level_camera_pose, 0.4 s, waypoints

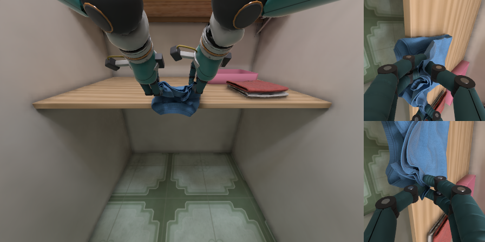R 41 79 395, -14 63 76, 0 -77 63, 0, tips 0 -7 146, 12 5 147, -12 4 147. L -78 87 390, 3 63 77, 0 -77 64, 0, tips 0 7 145, 12 -5 147, -12 -7 146. Base. Head 2 28. Camera 953, 0 47 88, 100 0 0
R510520349486563576500423563000t500500500i500500500m500500500 L480522348503563577500423564000t500500500i500500500m500500500 B500500500 E500500

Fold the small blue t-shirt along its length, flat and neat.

R511514352487565575500424566000t500519490i500484492m500486493 L480514351504566575500425566000t500485492i500514493m500511495
